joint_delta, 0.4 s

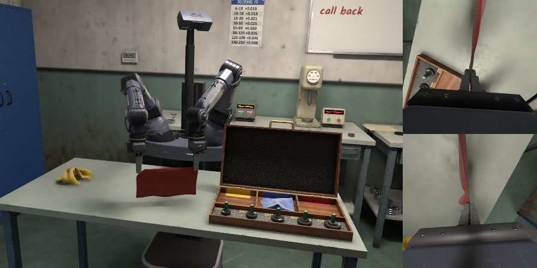R joints -13 62 6 53 -26 68 -90, 634 -53 151, 6 3 -100, 90 43 7, 2. L joints -6 41 3 89 -30 54 -38, 533 166 150, 6 3 -100, -90 -43 -6, 2. Torso joints 597. Base. Camera 1863 431 636, -95 -18 -24, -19 98 3

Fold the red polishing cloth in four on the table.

R520489528511484493379498 L413464460590498468699498 B500500500
